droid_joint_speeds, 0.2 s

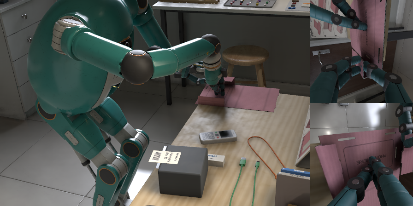R joints 106 50 -75 98 93 -65 -20, 514 3 17, 0 36 -93, 0 93 36, 0, tips 0 20 144, 12 23 158, -12 23 157. L joints 43 28 -52 138 139 97 -128, 459 101 33, 93 9 -34, -35 9 -93, 0, tips 0 7 146, 12 -9 147, -12 -8 146. Torso joints 349. Base. Camera 915 -1310 725, -39 79 -47, 91 41 -8

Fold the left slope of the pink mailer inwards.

[0.00, 0.00, 0.00, 0.00, 0.00, 0.00, 0.00, 1.00, 0.000, 0.000, 0.000, 0.000, 0.000, 0.000, 0.000, 0.000, 0.000, 0.02, -0.34, 0.15, -0.08, -0.02, 0.30, -0.88, 1.00, 0.000, 0.000, 0.000, 0.000, 0.000, 0.000, 0.000, 0.000, 0.000, -0.001, 0.000, 0.000, 0.00]
